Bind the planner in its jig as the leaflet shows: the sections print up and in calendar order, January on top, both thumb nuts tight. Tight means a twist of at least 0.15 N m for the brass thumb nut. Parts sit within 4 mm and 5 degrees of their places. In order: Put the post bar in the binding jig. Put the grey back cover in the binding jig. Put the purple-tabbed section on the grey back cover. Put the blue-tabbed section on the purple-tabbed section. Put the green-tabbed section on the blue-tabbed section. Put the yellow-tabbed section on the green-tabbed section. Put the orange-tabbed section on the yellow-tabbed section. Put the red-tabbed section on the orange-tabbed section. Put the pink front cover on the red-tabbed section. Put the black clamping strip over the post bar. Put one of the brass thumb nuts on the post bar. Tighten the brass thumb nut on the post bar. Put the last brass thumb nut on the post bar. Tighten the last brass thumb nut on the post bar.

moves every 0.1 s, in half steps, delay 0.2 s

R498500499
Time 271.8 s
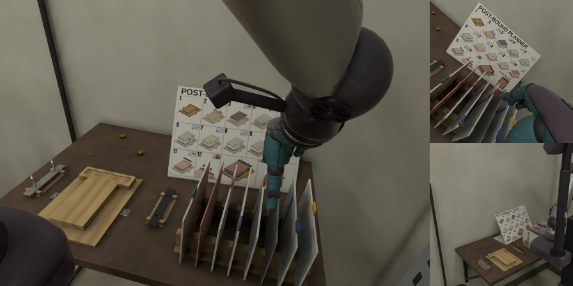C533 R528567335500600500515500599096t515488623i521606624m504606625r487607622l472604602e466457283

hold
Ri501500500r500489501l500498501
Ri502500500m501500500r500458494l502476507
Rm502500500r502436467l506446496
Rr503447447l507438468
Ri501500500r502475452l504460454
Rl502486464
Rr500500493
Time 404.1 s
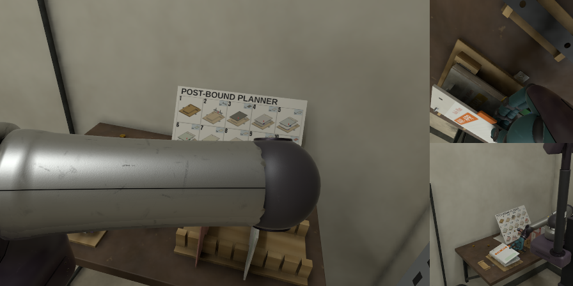C533 R437626388404516523514599493000t516539624i524552624m507553625r490543556l478542551e519542310

R493506497489504456500e449366602
R494504495491504456500e432364605
R495504498491500456500e420376604
R498502499489498456500
R499502502490498458500
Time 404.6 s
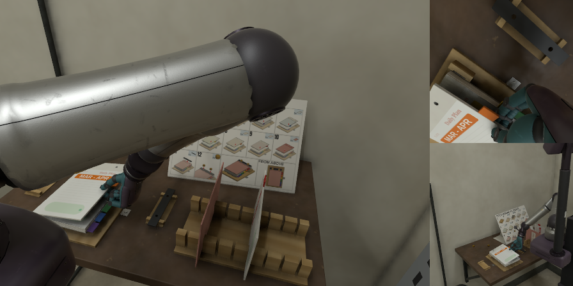C533 R437628388412542521539591487000t516539624i524553625m507553625r490543556l478542551e510518329

R499500502493500468500
hold
hold
Rt504521491i496488495m498487492
hold
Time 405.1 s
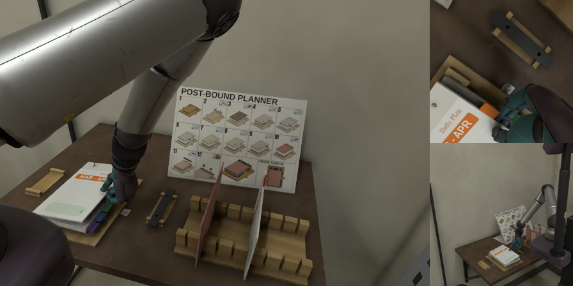C533 R438629388421559519556581483000t515540623i525554625m507554626r490543556l478542551e496504342

hold
R502498495t502511496i499494497m498493496
R508496493t499500500i501500500m499500500
R519494482t500498500i501502500m500502500
R530494472t500496500i501504500m500504500
R541494464t500497500
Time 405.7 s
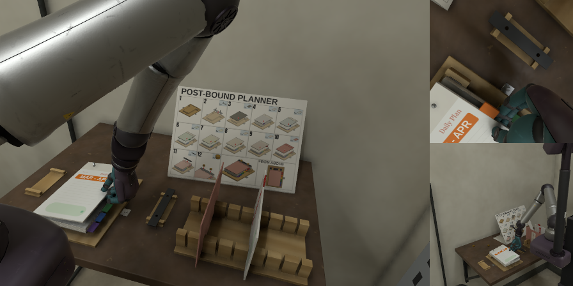C533 R438629387421559518556581483002t515539624i524556626m508556627r490543556l478542551e497504341

R549486461501500498500
R558456465499498488500t500499500i500501500m500503499r500499501l500499501e503446451
R566420471497498479500t500499500m499502499r500500503e476406445
R570390481493498468500t500498500i499501500r500499505l501498505
R571376488492498464500t500498501m499500500r500497505l501499504
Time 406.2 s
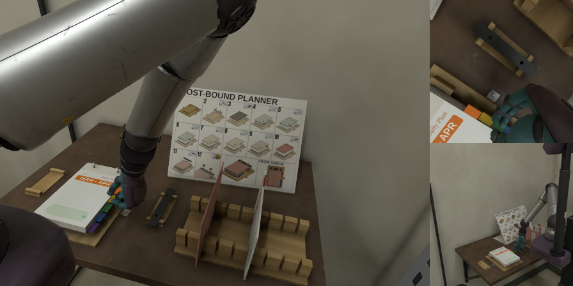C533 R447625381423561518559579483009t515536624i524559625m508560626r490543556l478541551e499497332

R574372496491498463500r500498506l501498504
R581374500492498464500r500500503l501498503
R591386498492498464500r500501503
R604402493491498461500r500500502l500500502
R619426486491500461500
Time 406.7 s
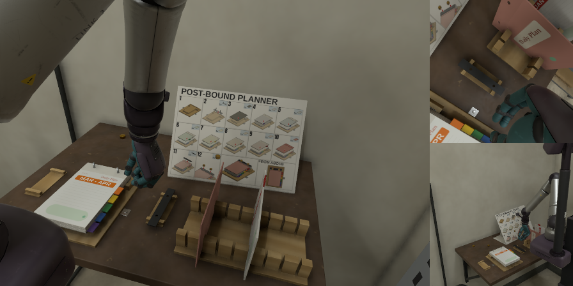C533 R463602380439578514576562480011t515534624i523560625m507561625r490541564l479538557e487475320

R628448479491500461500
R635470473492500464500l500501501
R639486469492498464500e485488495
R640494467492498464500r500500501
R640498467492498464500
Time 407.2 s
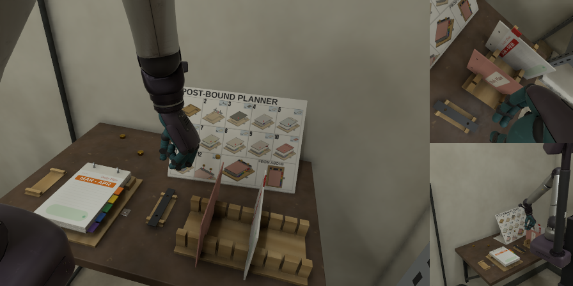C533 R487591376461592508589540477011t515534625i523560625m507561625r490541565l479539559e481468314

R638498466493498462500
R639500464493498462500
R639500464493498462500
R637504465492500464500
R616524472494500469500
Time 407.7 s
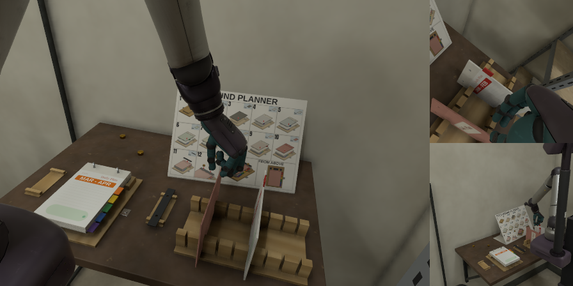C533 R515591370484599503596516477011t515534625i523560625m507561625r490541566l479539559e481469316

R591546478496500474500
R557544486
R528530491498500490500
R509512495
hold
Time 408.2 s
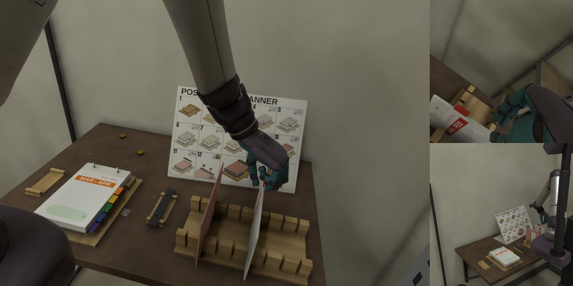C533 R536596365501600499597498477011t515534625i523560625m507561625r490541566l479539559e486475320

hold
hold
hold
hold
hold
hold
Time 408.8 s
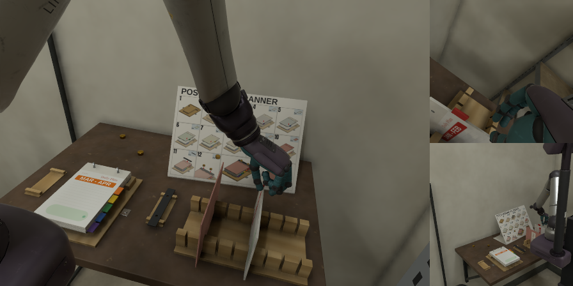C533 R536597365503600499597497477011t515534625i523560625m507561625r490541566l479539559e486475321

hold
R496530498502500501500
R495558498
R495566498
R496552500
R496532498
R497518497
hold
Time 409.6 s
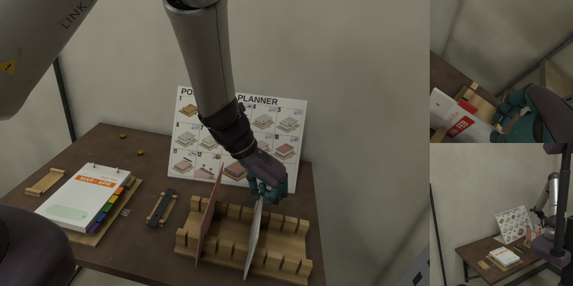C533 R536607365502600499597498477011t515534625i523560625m507561625r490541566l479539559e490481326

hold
hold
R498500499t500505500i500496500m500495500
hold
Rt500505500i500495500m500495500
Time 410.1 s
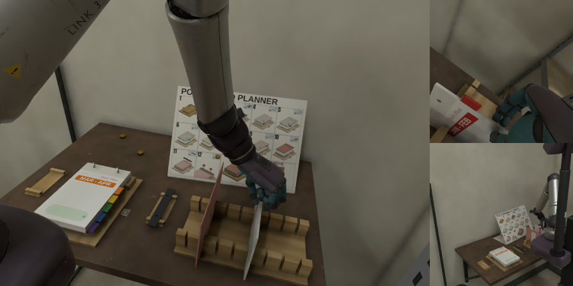C533 R536608365502600499597497477010t515534625i523560625m507560625r490541566l479539559e491482326

Rt500505500i500495500m500494500
Rt500500499i500495500m500494500
Rt500502499m500499499
Rt501512496i499497498m499496497r500500499l500500499
Rt502523492i498494497m499494496r500500497l501500497
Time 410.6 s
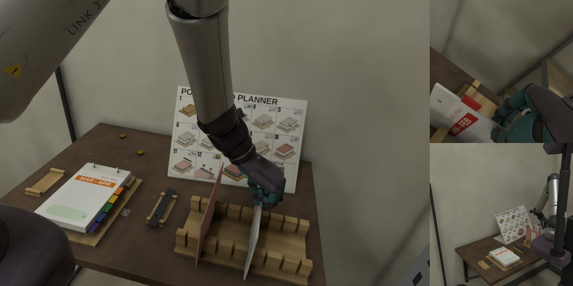C533 R536608365502600499597497477002t515536625i524553626m507553626r490541566l479539559e491482326

Rt503528488i497491495m499490494
Rt503525489i498489495m499489494r500500497
Ri498489495r500500497l501500498
Rl500500498
Rr500500497l500500498
Rr500500497l500500498
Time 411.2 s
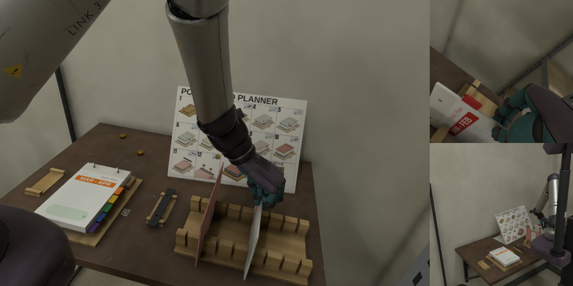C533 R536609365502600499597498477000t515540624i524554625m507554625r490540561l479539555e491482326

R501496498
Rr500501497l500501498
hold
hold
R502464496r499501498l500501499
R502430496
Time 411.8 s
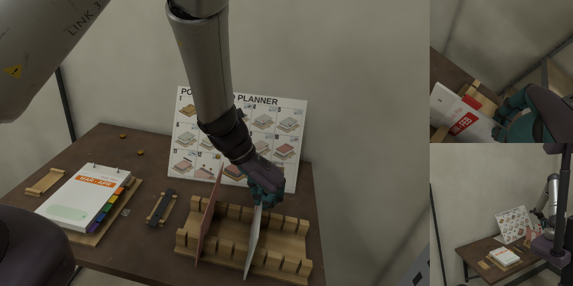C533 R536609365502600499597498477000t515540624i524554625m507554625r491541558l479540552e491482326

R504390495
R502368495
R503354497
R503348499
R503346497
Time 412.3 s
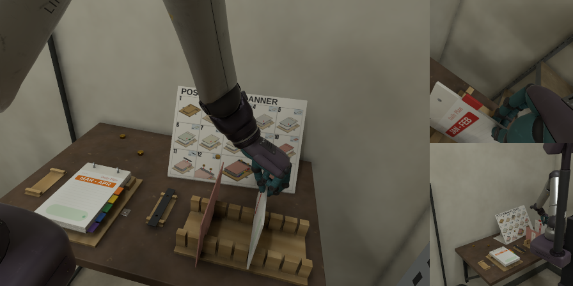C533 R537593364503600500597497477000t515540624i524554625m507554625r490542556l478541551e483471318

R501350498501500503500
R479370502502500510500
R455398508503500521500
R423440515507500534500
R398478522509500544500e486490467
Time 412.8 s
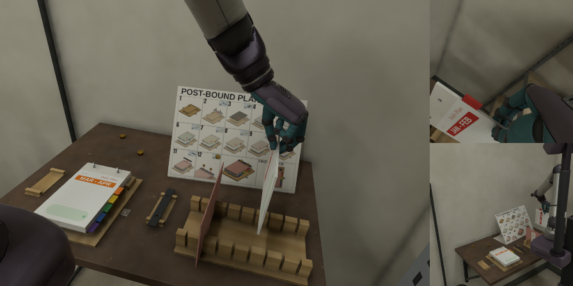C533 R535563365499600501597501477000t515540624i524554625m507554625r490542556l478541551e470460306

R383504526511500549500
R376516527512500551500
R373520528512500551500
R373522528511500553500
R374524526511500553500
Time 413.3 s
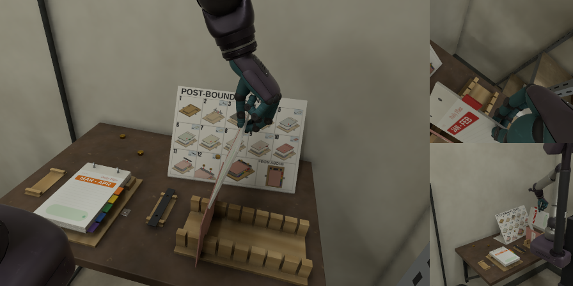C533 R515561370473596506593528478000t515540624i524554625m507554625r490542556l478541551e469459301

R374526526511502553500e549520485
R376532527511502553500e576536477
R378538526511502553500e605558473
R382548523511500553500e625582471
R386556523511500553500e640606473
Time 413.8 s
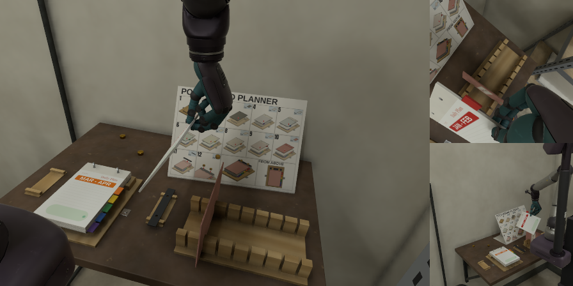C533 R490566376442580513578559480000t515540624i524554625m507554625r490542556l478541551e478463298

R392566521511502553500e648632479
R396574521511502553500e645656489
R401584521512502551500e626660502
R402592522512502551500e603658516
R403598520512502551500
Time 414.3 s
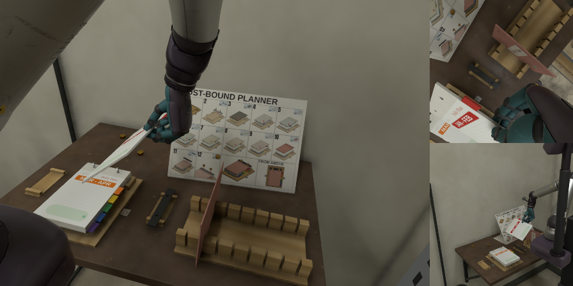C533 R468577381418554518552584485000t515540624i524554625m507554625r490542556l478541551e505487295

R403602520512502551500e574682521
R404604518512502551500e562696519
R408606518512502551500e545702516
R421606515509502544500
R436604510508502535500
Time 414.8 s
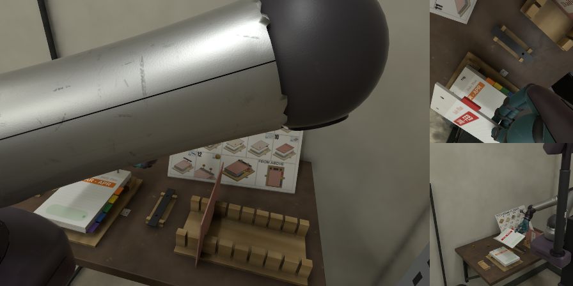C533 R449595386405522522520598492000t515540624i524554625m507554625r490542556l478541551e519522299

R455600506505500522500
R472592503
R485566500
hold
hold
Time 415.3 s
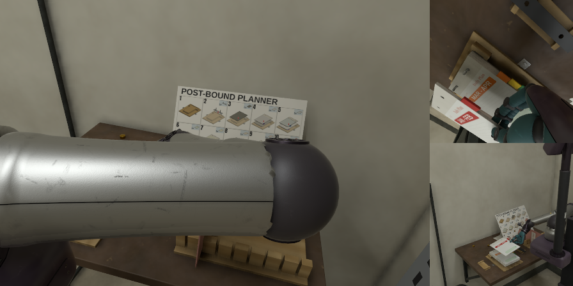C533 R439614388403502523501600496000t515540624i524554625m507554625r490542556l478541551e520547302

hold
hold
hold
R498516499
R498530499503500499500
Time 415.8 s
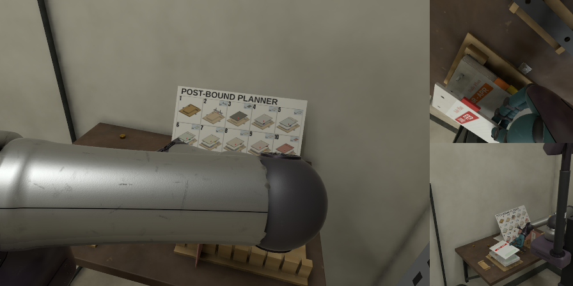C533 R438617388403502523501600496000t515540624i524554625m507554625r490542556l478541551e520548303

R500534500
R500526500
R501516498
R499510497e498502504
R501508498
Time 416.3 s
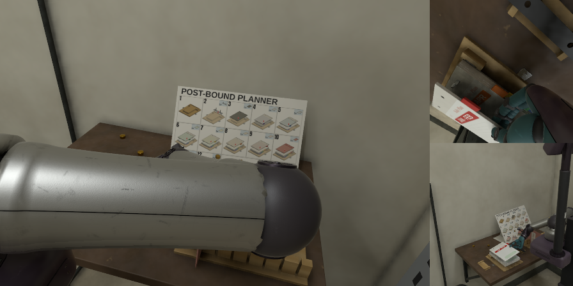C533 R438622388403502523501600497000t515540624i524554625m507554625r490542556l478541551e520552303

R501508498
R499508497
R497506497
R497504497
R496504498499500497500
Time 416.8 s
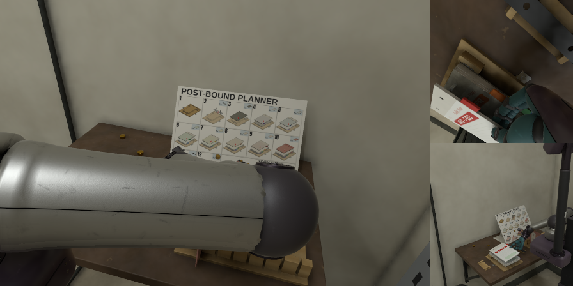C533 R438624388403502523501600497000t515540624i524554625m507554625r490542556l478541551e519552304

R493504497497504488500
R489506495494504475500
R495506498492500464500
R501506503490494458500
R500506500489498456500
